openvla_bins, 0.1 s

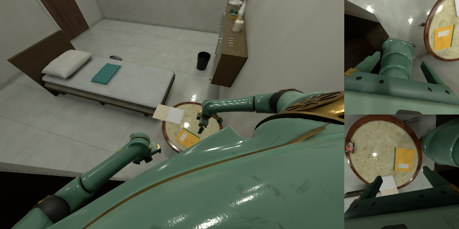R 197 69 782, 0 52 85, -27 82 -50, 110. L -123 226 616, 1 52 85, 88 -41 24, 110. Camera 1525, 0 -52 -85

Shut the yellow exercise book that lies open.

127 128 127 128 108 96 255 118 135 121 128 128 128 255
